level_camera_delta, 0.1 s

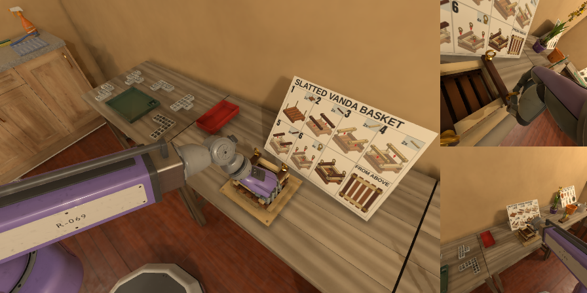R 47 604 354, -1 100 1, 97 1 -23, 0, tips 17 40 103, 19 59 104, 6 36 87, -8 32 78, -18 32 70. Base. Camera 1485, -10 73 68, 99 14 0

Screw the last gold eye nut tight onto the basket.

R499501501498561499500t503495504i500499499m500500500r500499500l500500500 B500500500
